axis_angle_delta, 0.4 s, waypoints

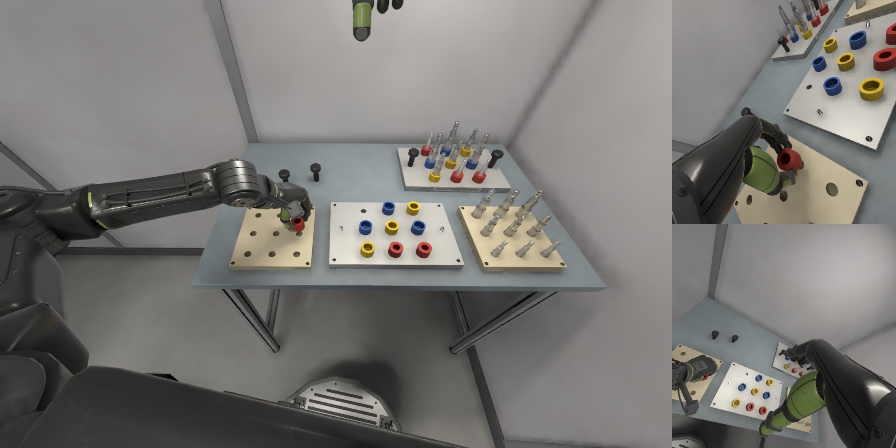R 425 42 495, 0 0 -100, 100 0 0, 96, tips 15 -12 123, 21 106 124, 4 106 125, -13 107 122, -28 104 102. L 473 183 75, 0 0 -100, -93 36 0, 27, tips 15 -24 124, 24 -67 125, 6 -66 125, -10 -41 58, -22 -41 52. Base. Camera 98 16 551, 62 11 -77, 18 -98 0

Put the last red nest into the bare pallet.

right position: -0.1 0.0 0.0; thumb: 0.0 0.0 0.0
left position: 5.8 -8.1 0.0; rotation: 0.04 -0.22 -0.97 2.1; gripper: 1.3; thumb: 0.1 -1.4 -0.3; index: -0.1 0.7 -0.2; middle: 0.0 0.6 -0.2; ring: -0.1 -0.1 -0.2; little: 0.0 -0.1 -0.2
base: 0.0 0.0 0.0
